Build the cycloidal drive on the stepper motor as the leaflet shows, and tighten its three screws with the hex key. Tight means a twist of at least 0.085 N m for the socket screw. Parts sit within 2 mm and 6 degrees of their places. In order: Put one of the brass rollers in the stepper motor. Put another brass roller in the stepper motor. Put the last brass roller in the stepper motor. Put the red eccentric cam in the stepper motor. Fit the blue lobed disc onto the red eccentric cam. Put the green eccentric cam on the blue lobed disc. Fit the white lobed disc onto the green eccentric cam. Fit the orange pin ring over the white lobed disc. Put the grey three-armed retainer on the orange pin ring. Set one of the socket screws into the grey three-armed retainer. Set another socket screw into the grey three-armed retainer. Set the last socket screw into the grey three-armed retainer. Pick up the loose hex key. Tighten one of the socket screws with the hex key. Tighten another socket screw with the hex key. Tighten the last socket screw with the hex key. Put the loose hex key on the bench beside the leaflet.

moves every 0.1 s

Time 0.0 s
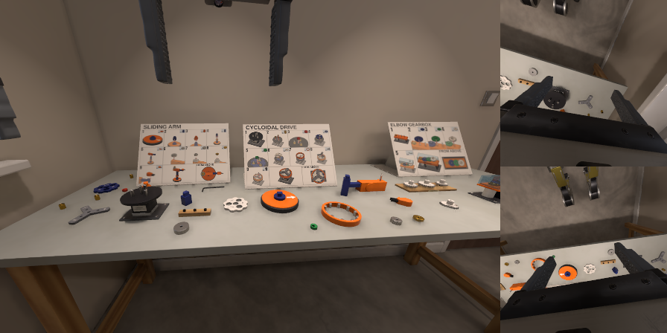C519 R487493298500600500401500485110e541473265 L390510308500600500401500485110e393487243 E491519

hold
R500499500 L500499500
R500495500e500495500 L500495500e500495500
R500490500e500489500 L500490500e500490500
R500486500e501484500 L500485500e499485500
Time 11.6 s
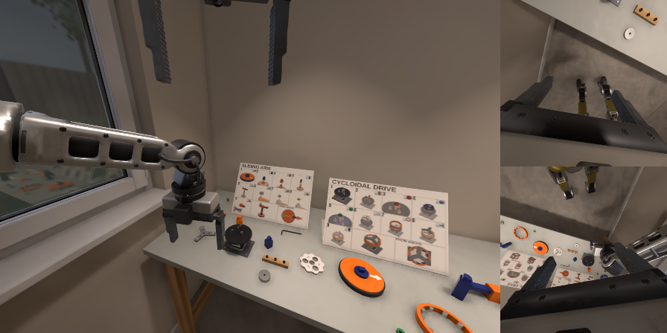C519 R487493298500600500401500485110e542473264 L463577327500600500598500480110e415503279 E491519

B500500540
B500500526
R501500500 L501500500 B500500512
R502500500 L502500500 B504500502
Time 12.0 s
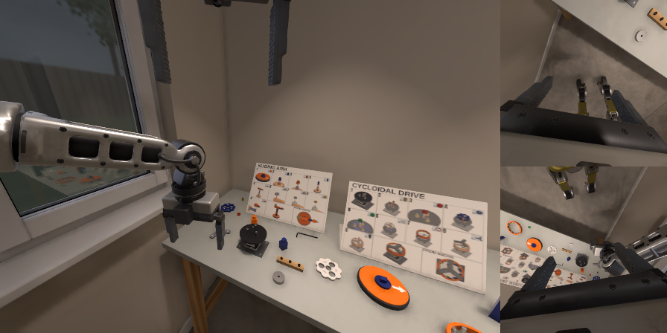C519 R487493298500600500401500485110e541473265 L463577327500600500598500480110e414503278 E491519

B513500499
B524500500
B535500500
L499501502 B544500500
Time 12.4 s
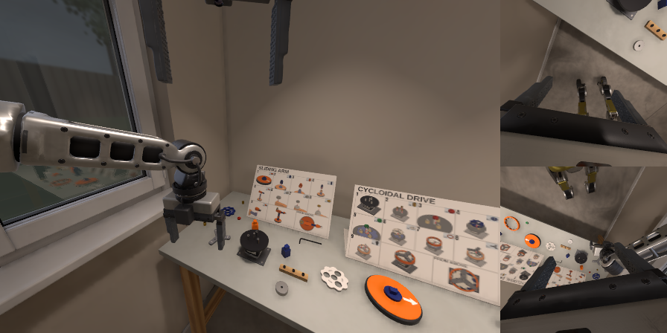C518 R487493298500600500401500485110e541473263 L463577327500600500598500480110e415503275 E491519

B552500501
B558500501
B562500500
B565500500
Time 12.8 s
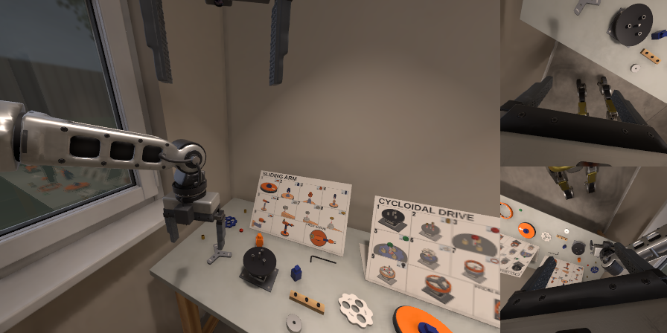C519 R487493298500600500401500485110e541473261 L463577327500600500598500480110e415503274 E491519

B566500501
B565500501
B562500500
B558500500
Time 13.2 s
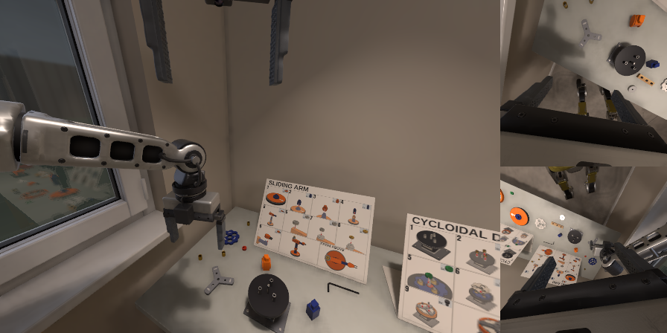C519 R487493298500600500401500485110e541473261 L463577327500600500598500480110e415503274 E491519

B551500500
B543500500
B535500500
B525500500
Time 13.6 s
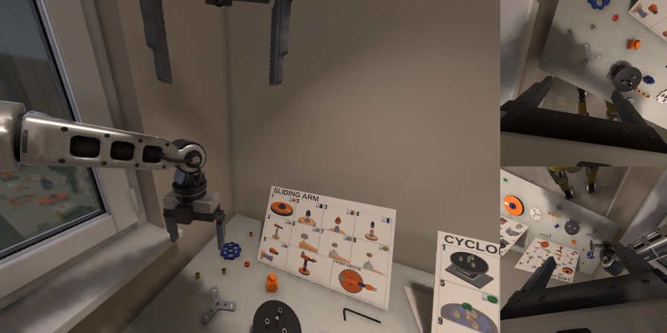C519 R487493298500600500401500485110e541473263 L463577327500600500598500480110e415503276 E491519

B514500500
B504500499
B500500494
B499500487
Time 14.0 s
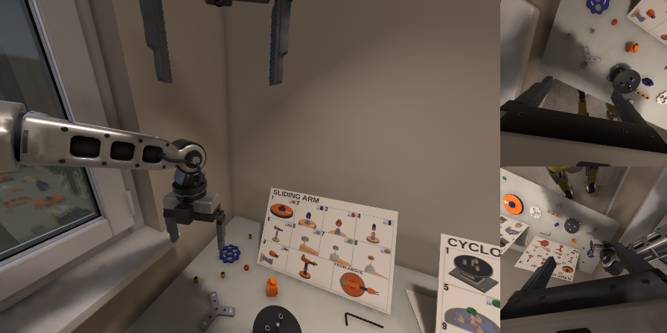C518 R487493298500600500401500485110e541473266 L463577327500600500598500480110e414503278 E491519

B500500478
B501500470
L501500500 B501500462
R501500500 L501500500500501500500 B500500455
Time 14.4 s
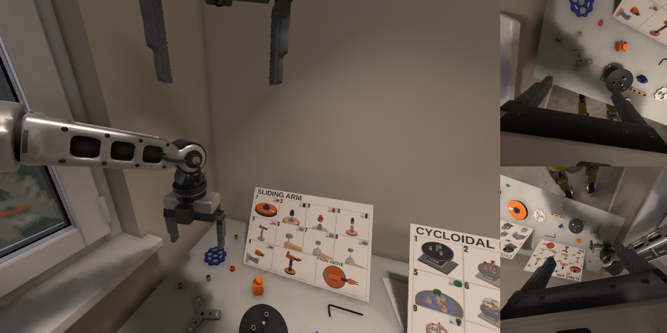C519 R487493298500600500401500485110e540473266 L463577327500600500598500480110e413503276 E491519

B500500448
B500500442
B500500437
L501500501 B500500432
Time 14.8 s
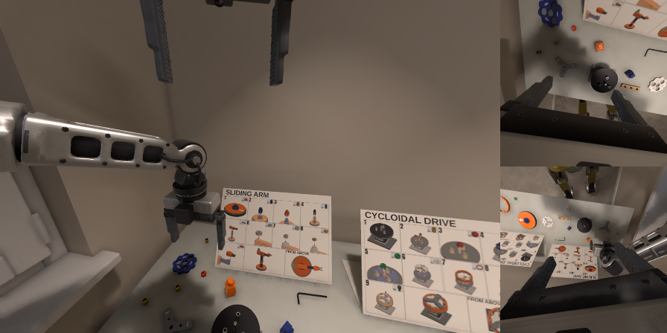C519 R487493298500600500401500485110e540473266 L463577327500600500598500479110e413503276 E491519

B500500427
R501500500 B500500424
B500500421
B500500419
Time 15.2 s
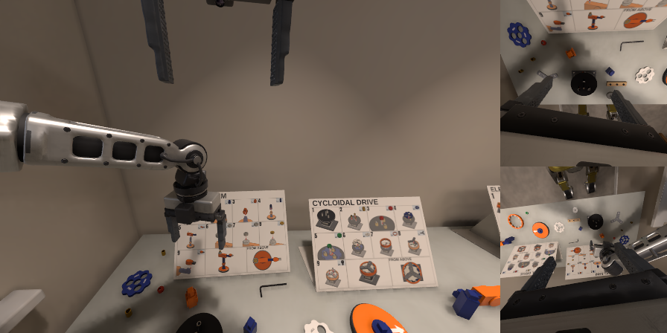C519 R488493298500600500401500485110e540473266 L464577328500600500598500479110e413503275 E491519

B500500418
B500500418
B500500419
B500500420
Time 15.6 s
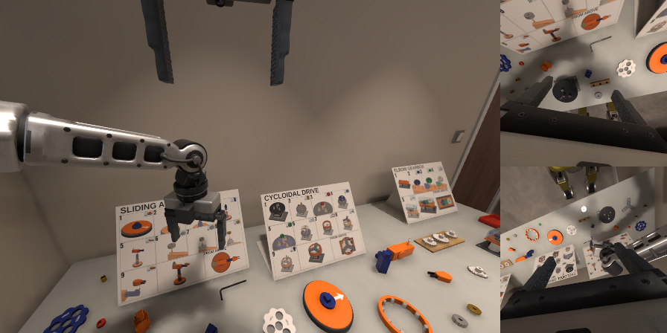C519 R488493298500600500401500485110e540473266 L464577328500600500598500479110e413503275 E491519

B500500422
B500500425
B500500429
B500500433
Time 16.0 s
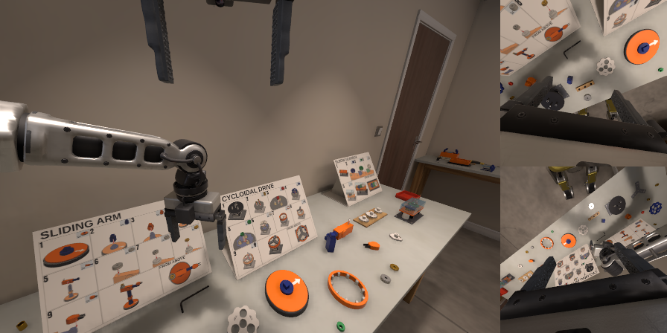C519 R488493298500600500401500485110e540473266 L464577328500600500598500479110e413503276 E491519

B500500438
B500500444
B500500451
R499500500 L499500499 B500500458
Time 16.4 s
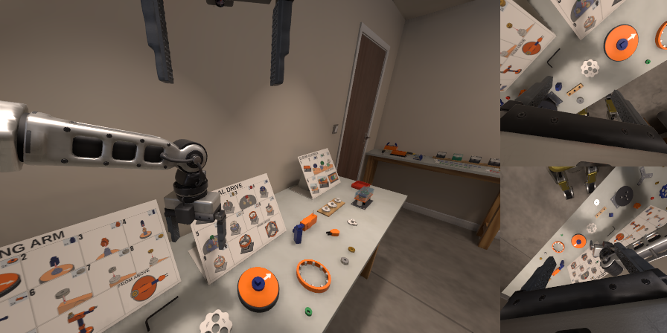C519 R487493298500600500401500485110e540473266 L464577327500600500598500479110e414503277 E491519

B500500465
B500500472
B500500480
B500500488
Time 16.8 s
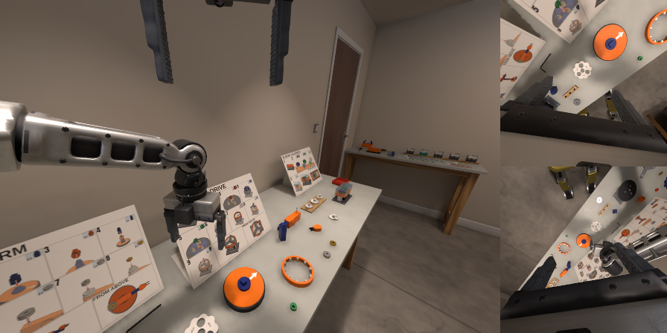C519 R487493298500600500401500485110e541473265 L463577327500600500598500479110e414503277 E491519

R499500499 L499500500
hold
R499500500 L499500500
hold
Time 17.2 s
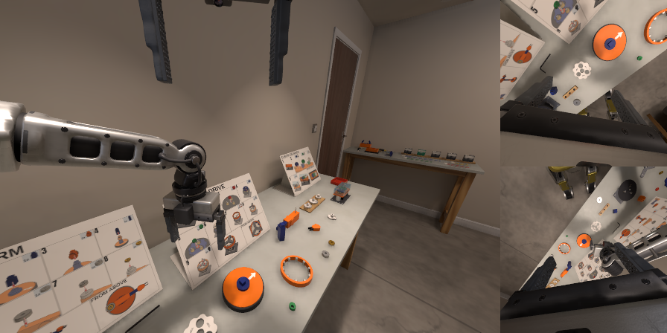C519 R487493298500600500401500485110e541473265 L463577327500600500598500479110e414503278 E491519

hold
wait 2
E511506
E536519
E570537
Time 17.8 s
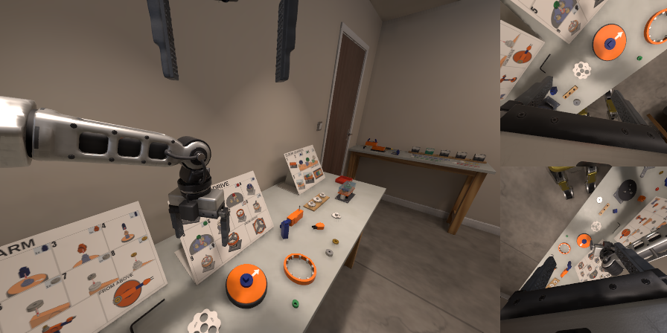C520 R491492299500600500400500490110e543472263 L468576329500600500597500475110e417503281 E494521

E601554
E623565
E630568
E621564
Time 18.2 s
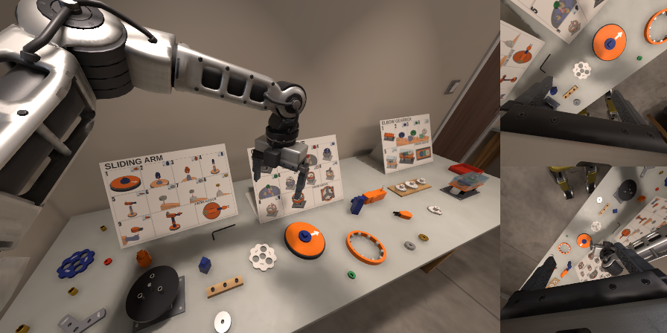C535 R526486293500600500407500537110e556465238 L519569330500600500575500433110e452496312 E521535

E597551
E562533
hold
hold
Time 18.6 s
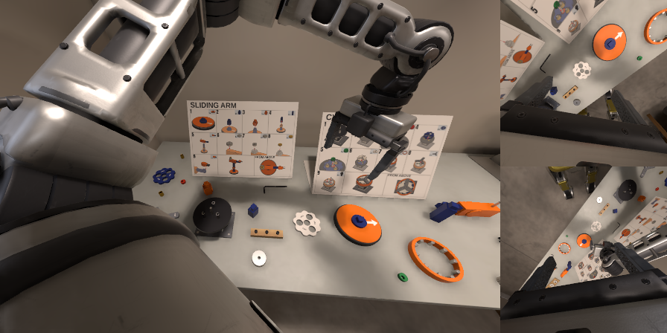C545 R546481282500600500424500564110e557461219 L552565319500600500550500413110e482492322 E540545

hold
hold
hold
hold
L493501504500497500493
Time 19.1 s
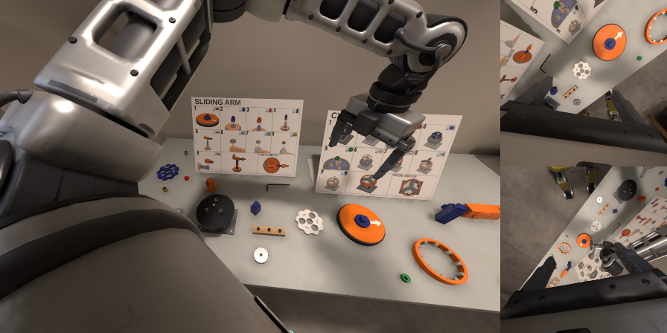C545 R547481281500600500425500566110e556461218 L554565318500600500548500412110e484491323 E541546

L484502509501494500475
L471504516501489499500
L460507521501485499478
L452509526501481499500e451505517
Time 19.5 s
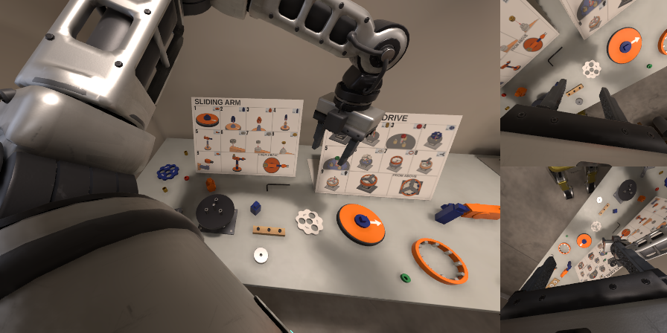C545 R547481281500600500425500566110e556461218 L540567325501600502563501423063e473490327 E541546

L447510529502479499478e443516520
L445510530502479498500e439525518
L445510529501479498483e439528512
L445512528501481499500e440532506
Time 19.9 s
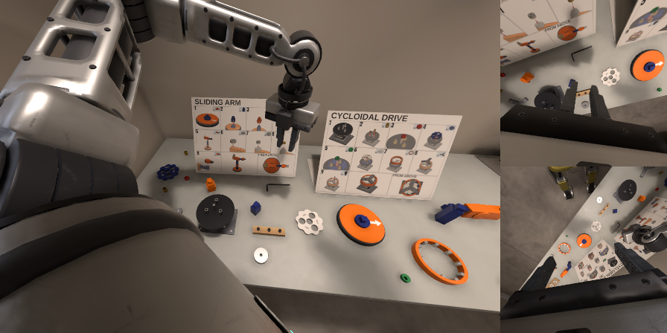C545 R547481281500600500425500566110e557461218 L516572338504600504585499447024e447500334 E541546

L445513528501483499491e442533499
L444514526501487499500e445536493
L444516524501490500494e447532487
L444517523500492500500e452530482
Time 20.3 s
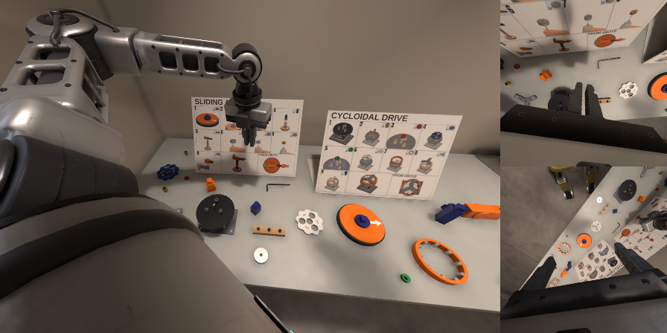C545 R547481281500600500425500566110e557461218 L491578349504600506593498464007e422514331 E541546

L444517522500493500493e455532478
L443518522501494500500
L443518523501494500500
L444517522500494500500
